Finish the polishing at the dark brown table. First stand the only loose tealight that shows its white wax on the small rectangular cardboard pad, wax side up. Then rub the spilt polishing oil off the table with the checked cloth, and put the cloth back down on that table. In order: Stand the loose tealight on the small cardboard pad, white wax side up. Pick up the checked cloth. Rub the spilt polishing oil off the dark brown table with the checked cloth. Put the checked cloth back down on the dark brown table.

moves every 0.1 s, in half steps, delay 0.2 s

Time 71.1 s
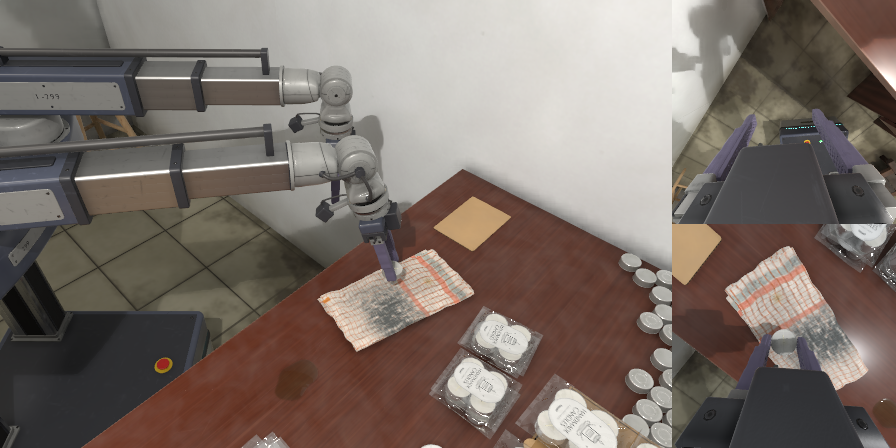C542 R531674416531595495483500401036e486614415 L500677475500600500499500400080e475614475

R584496575
R584496575
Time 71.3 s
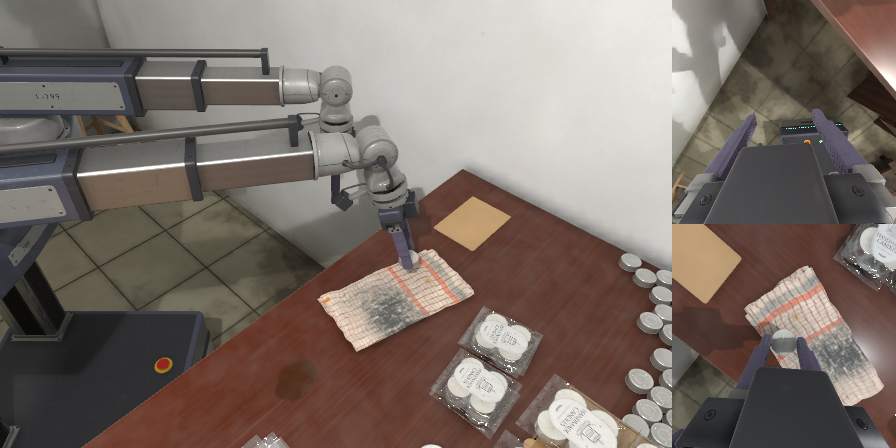C542 R539674423531595495483500401036e495614421 L500677475500600500499500400080e475614475

R582498576
R581496574
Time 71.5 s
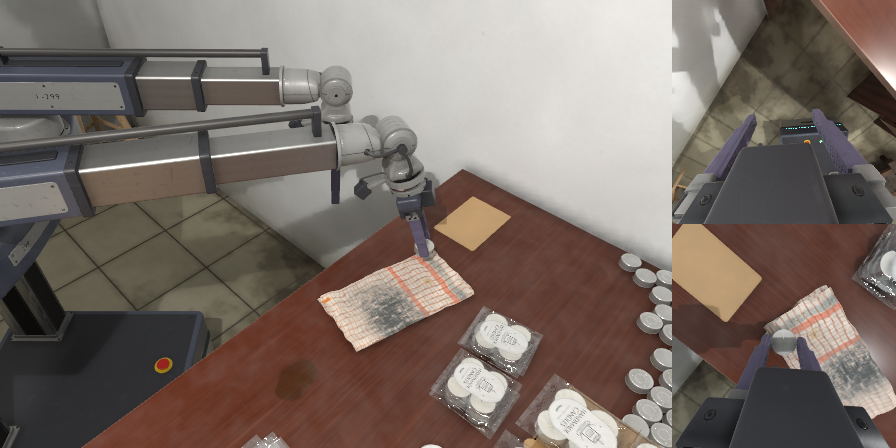C542 R548674431531595495483500401036e504614428 L500677475500600500500500400080e475614475

R583496573
R581496572
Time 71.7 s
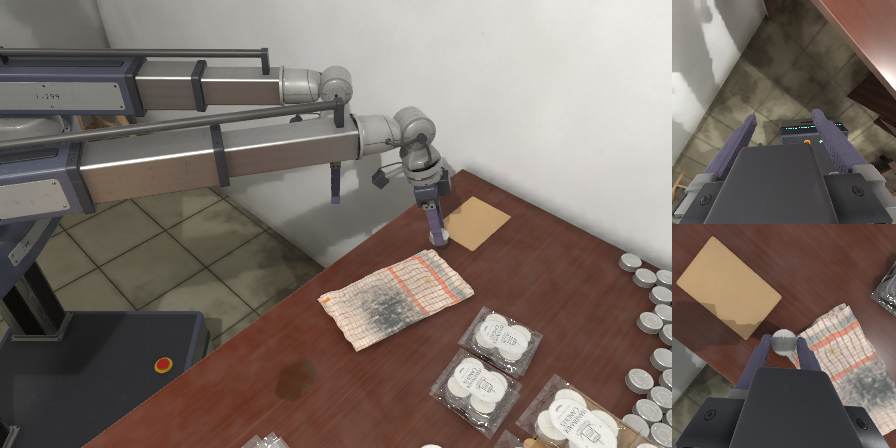C542 R556674438531595495483500401036e512614435 L500677475500600500500500400080e475614475

R567496562
R551496548
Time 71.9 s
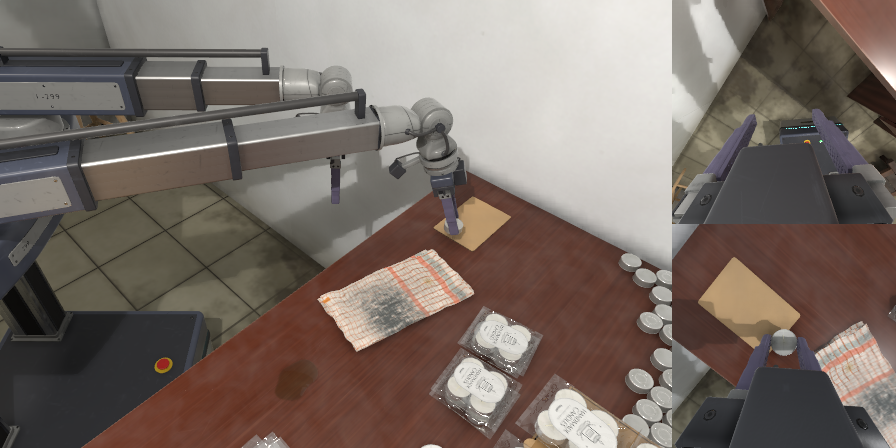C542 R566674448531595495483500401036e521614442 L500677475500600500500500400080e475614475

R526496524
hold
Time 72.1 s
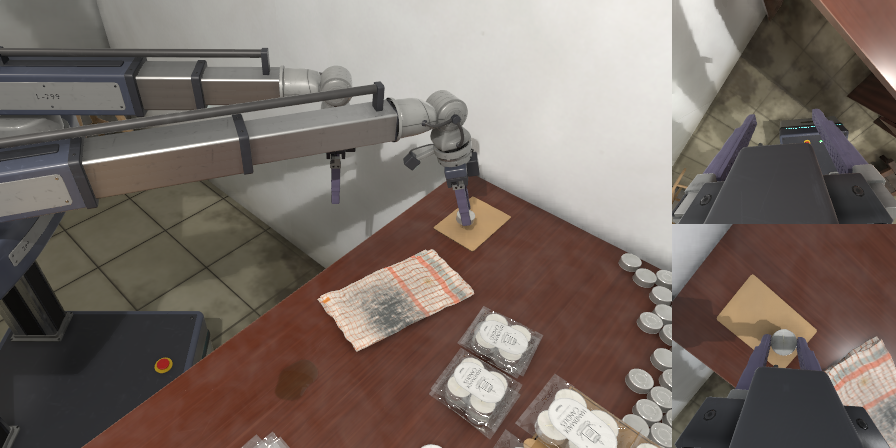C542 R570674451531595495483500401036e527614447 L500677475500600500500500400080e475614475

R500496500
hold
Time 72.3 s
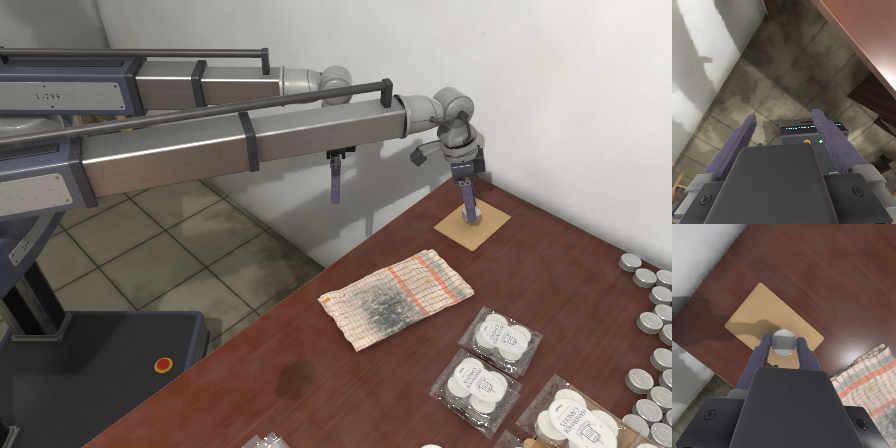C542 R571674452531595495483500401036e528614448 L500677475500600500499500400080e475614475

hold
hold
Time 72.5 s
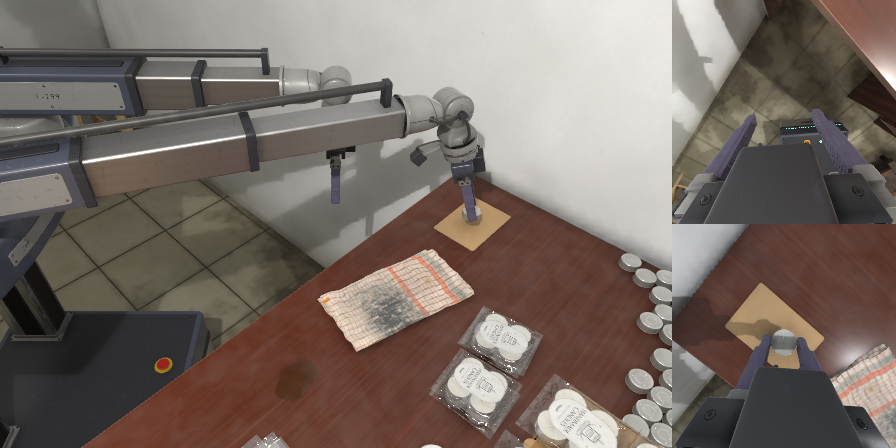C542 R571674452531595495483500401036e528614448 L500677475500600500500500400080e475614475

R498498498 L498498500
R498506498e498510500 L498508500e500510500
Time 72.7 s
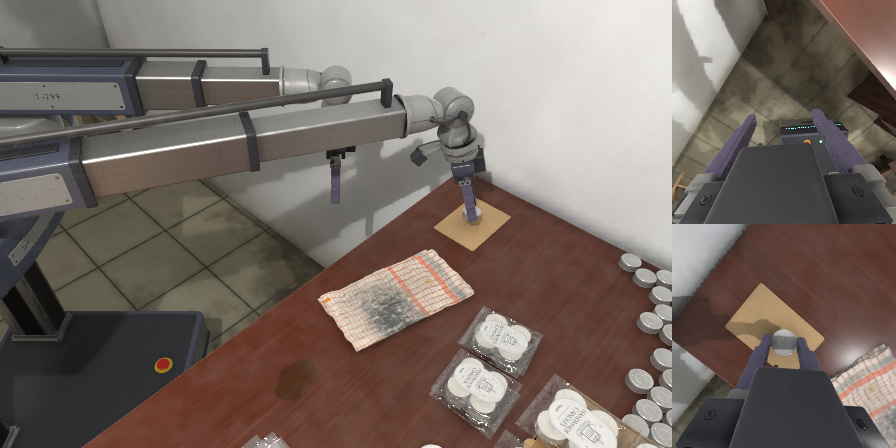C542 R572674452531595495483500401036e528614448 L500677475500600500500500400080e475614475

R498522500e498526500 L500524500e500526500
R498536500e498538502 L500536498e500538500
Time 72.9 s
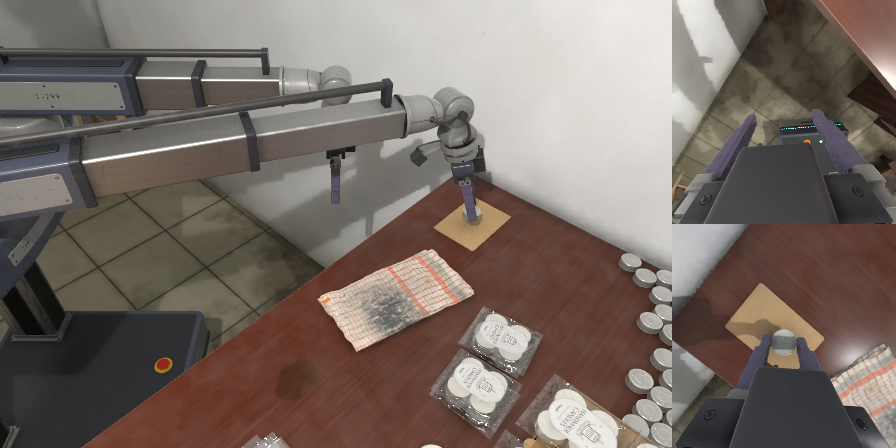C542 R571674452531595495483500401036e528615448 L500677475500600500500500400080e475615475

R500536500e498538502 L500536498e500538500
R500522500e500526500 L498522498e500526500
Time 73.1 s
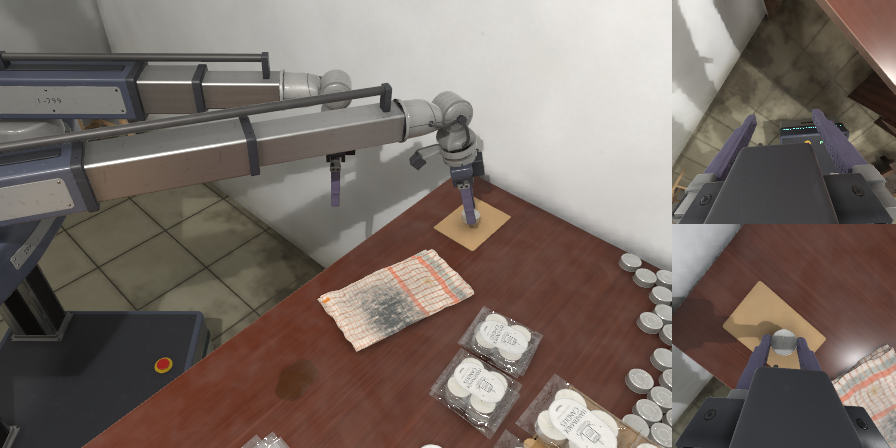C542 R571678452531595495483500401036e528618448 L500681475500600500500500400080e475618475

hold
L498498500
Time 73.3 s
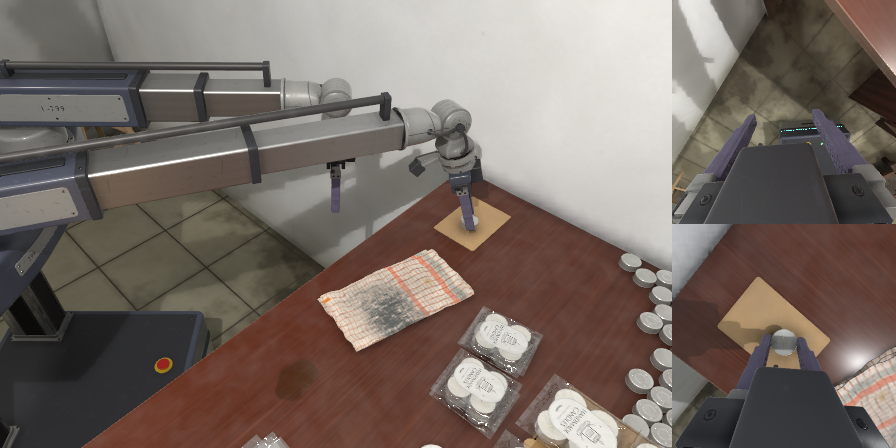C542 R572681452531595495483500401036e528622448 L500684475500600500500500400080e475622475

hold
R498496498
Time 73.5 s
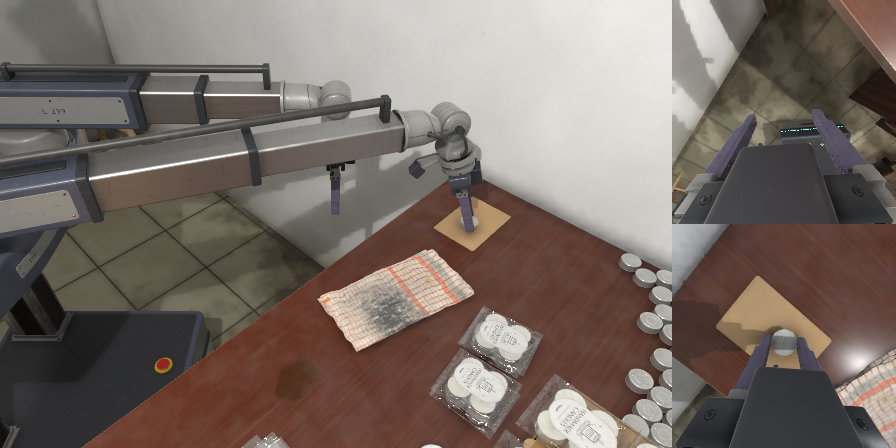C542 R572681452531595495483500401036e528622448 L500684475500600500499500400080e475622475

hold
R498496498500500500524
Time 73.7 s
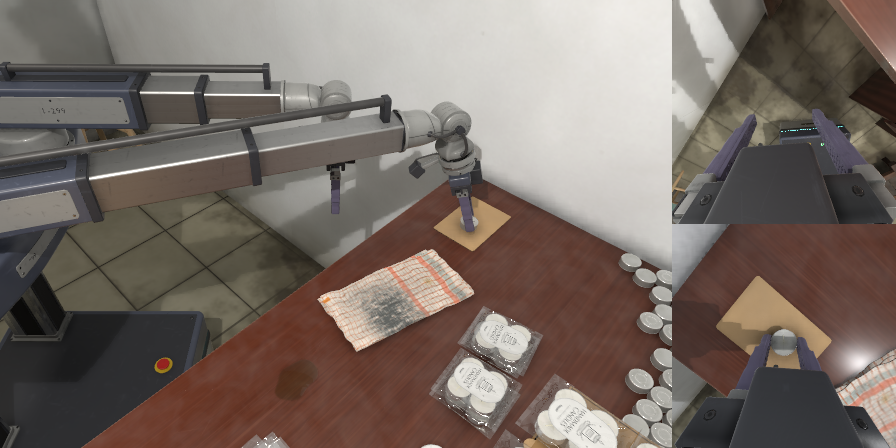C542 R571681452531595495483500401036e528622448 L500684475500600500499500400080e475622475

hold
hold
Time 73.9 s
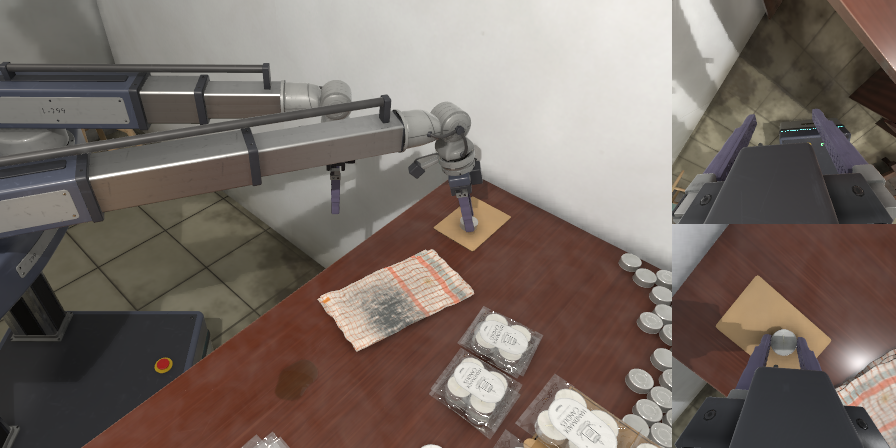C542 R571681452531595495483500401036e528622448 L500684475500600500500500400080e475622475

hold
hold
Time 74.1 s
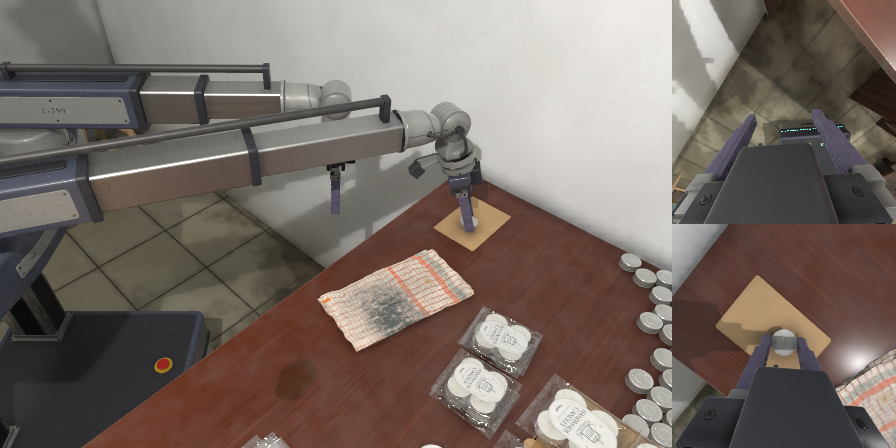C542 R571681452531595495483500401038e528622448 L500684475500600500500500400080e475622475

hold
hold
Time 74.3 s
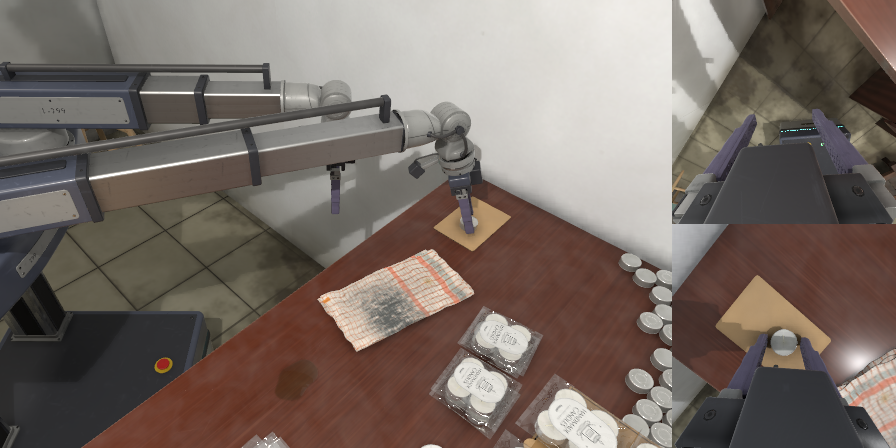C542 R571681452531595495483500401056e528622448 L500684475500600500500500400080e475622475

hold
hold
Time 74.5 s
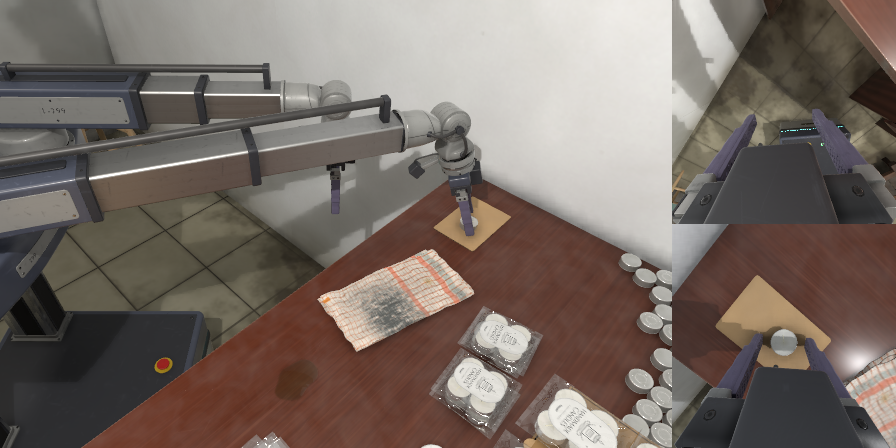C542 R571681452531595495483500401060e528622448 L500684475500600500500500400080e475622475

hold
R500492500 L500494500
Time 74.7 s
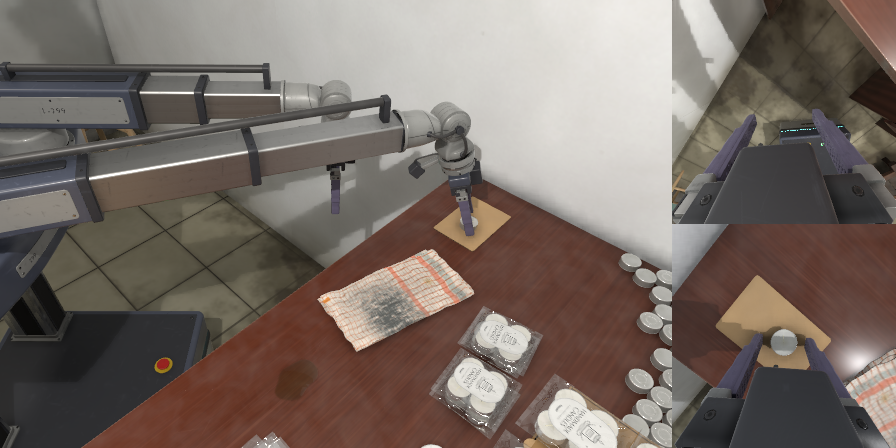C542 R571681452531595495483500401060e528622448 L500684475500600500500500400080e475622475

R500480500e500484500 L500480500e500484500
R498464500e498468500 L498466498e500468500
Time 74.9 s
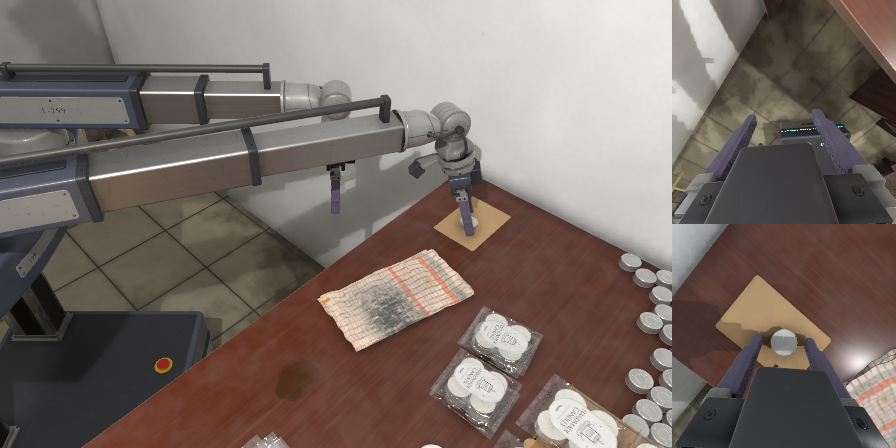C542 R571681452531595495483500401060e528621448 L500684475500600500500500400080e475621475

R498458498e498462500 L498458498e498462500
R498466498e498470500 L498466498e500470500
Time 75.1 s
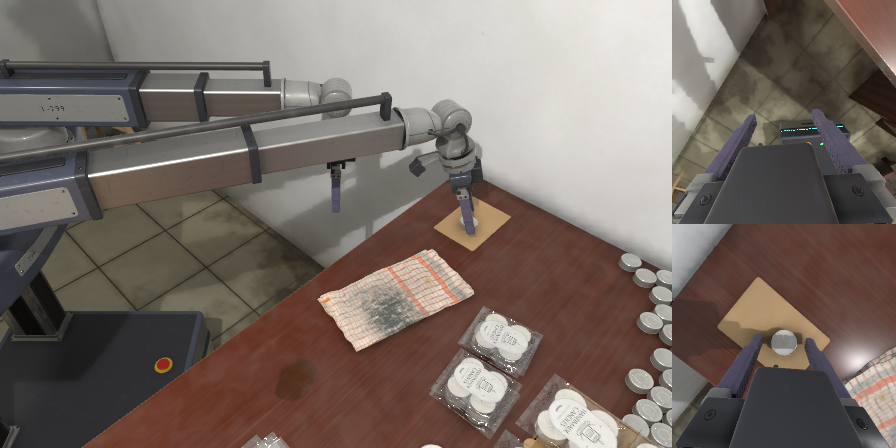C542 R571677452531595495483500401060e528618448 L500680475500600500500500400080e475618475

hold
hold
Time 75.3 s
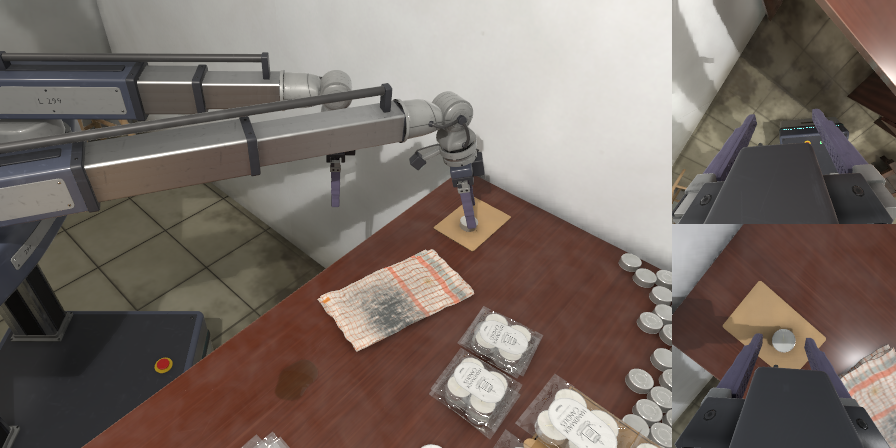C542 R571674452531595495483500401060e528615448 L500677475500600500500500400080e475615475

hold
hold
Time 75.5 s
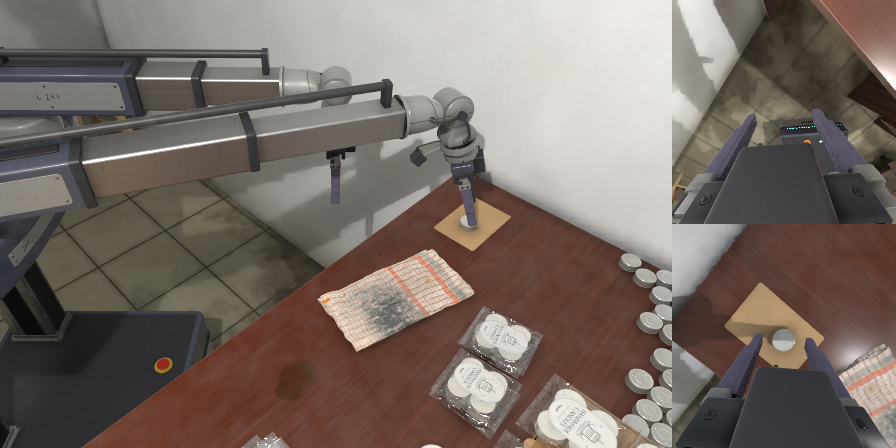C542 R571674452531595495483500401060e528615448 L500677475500600500500500400080e475615475

hold
R481498481500510502520
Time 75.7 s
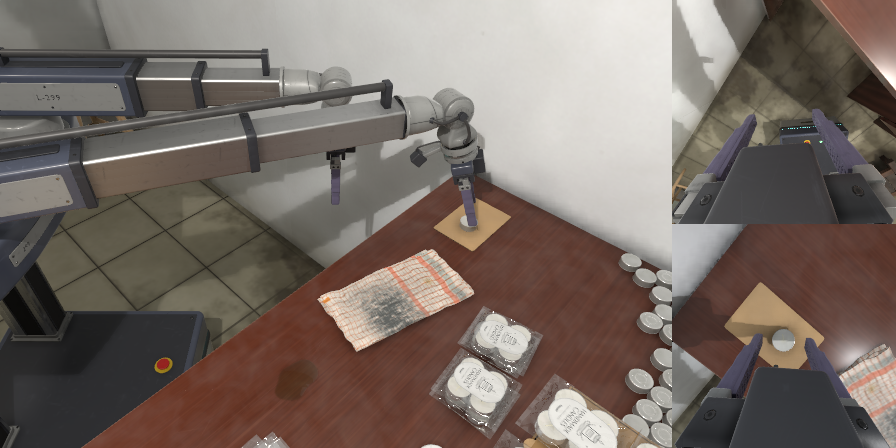C542 R571674452531595495483500401060e528615448 L500678475500600500500500400080e475615475

R459502460501520506500
R443504441504528510500
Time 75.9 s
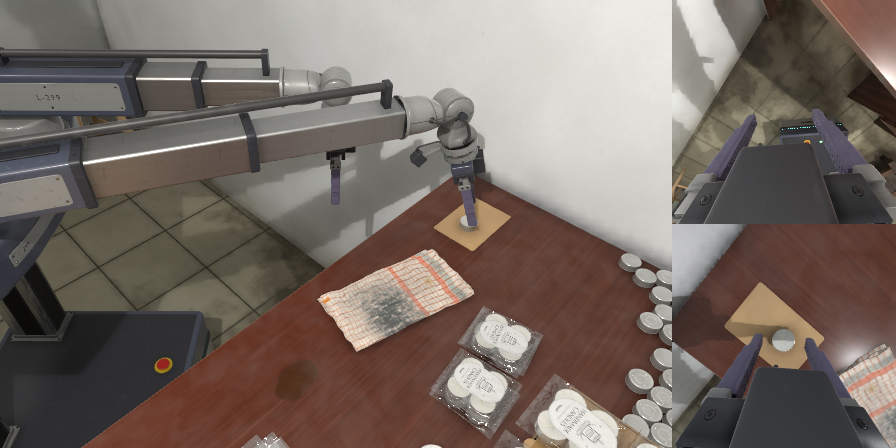C542 R570674451530595494481500402060e527615447 L500678475500600500500500400080e475615475

R436504434504532512500
R434504430504534512500
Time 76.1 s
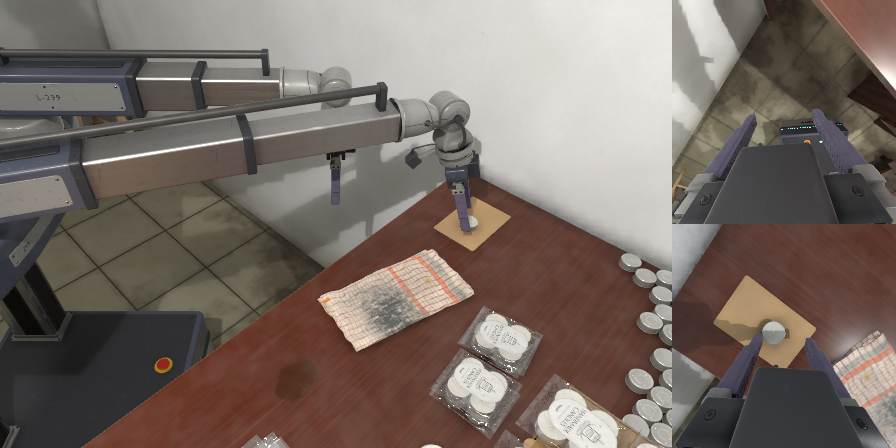C542 R565675446527596492472500404061e524615443 L500677475500600500499500400080e475615475

R434504432504534512500
R436504432506534511500
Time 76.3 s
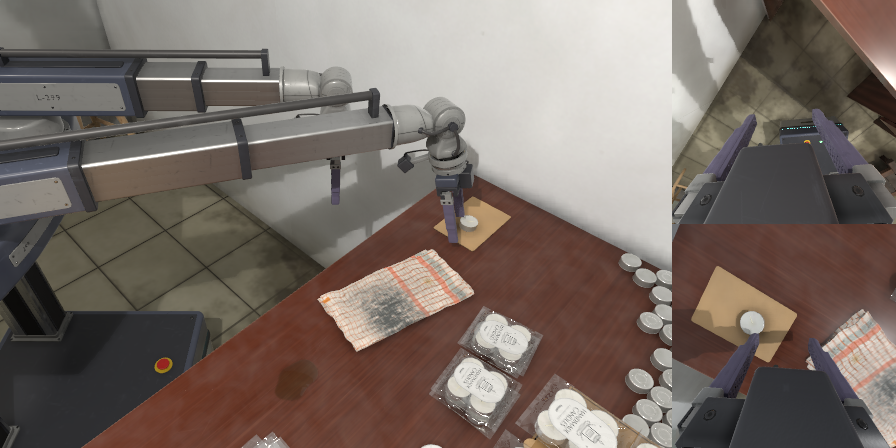C542 R558676439522597491461500408079e520615438 L500677475500600500500500400080e475615475

R434502432508536511500
R434502432508534511500
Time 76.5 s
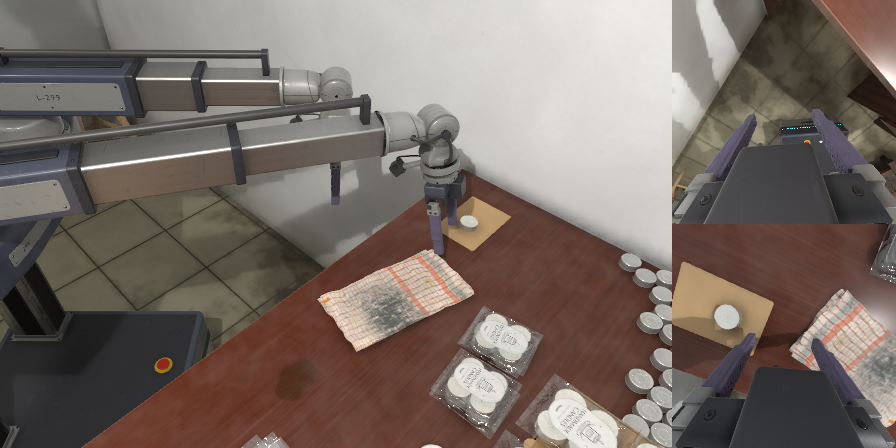C542 R552676432517598491450500413080e517615432 L500677475500600500500500400080e475615475

R434502432508534511500
R434502432508534511500
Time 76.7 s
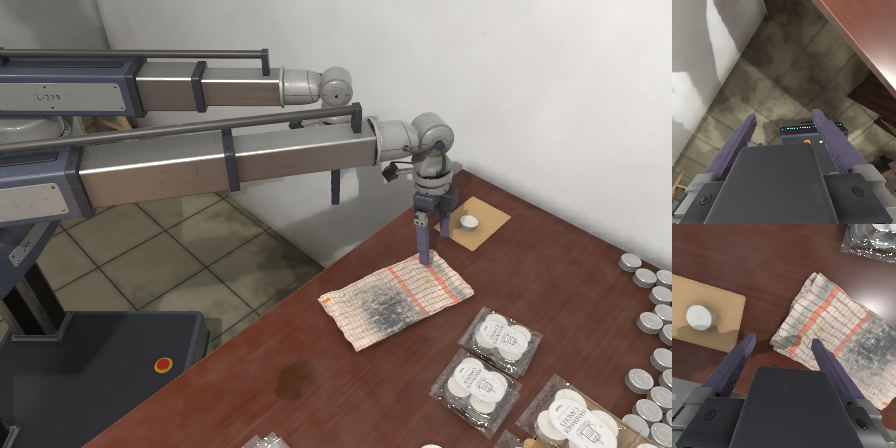C542 R545677425513599492440501420080e513615425 L500677475500600500500500400080e475615475

R434500434508534509500
R434500432510534509500
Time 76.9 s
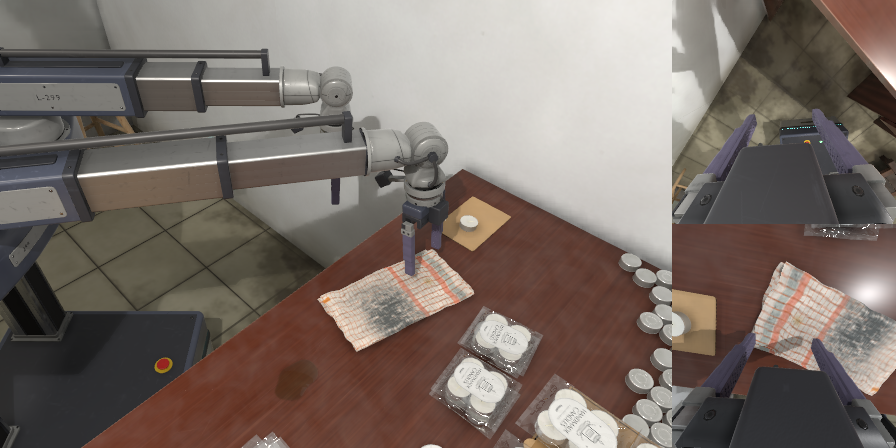C542 R537677416507600494428501430080e509615418 L500677475500600500500500400080e475615475

R436500434510534509500
R446498442509528507500
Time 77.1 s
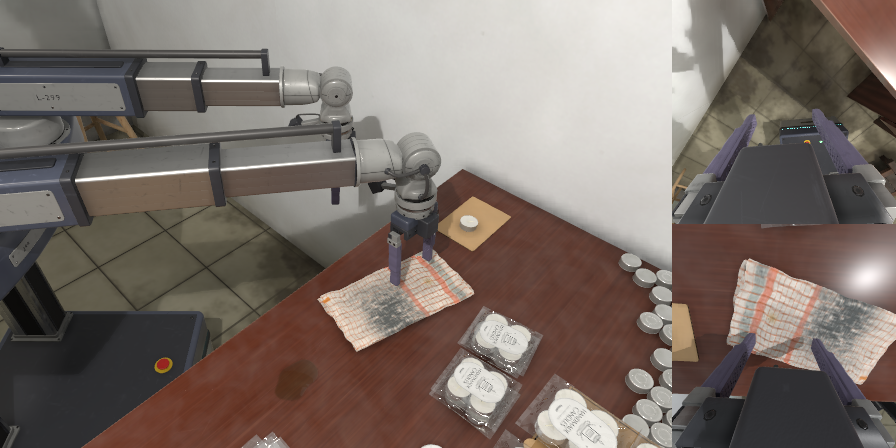C542 R532677411504600496422501437080e505615411 L500677475500600500500500400080e475615475

R459498458507522505500
R476498476
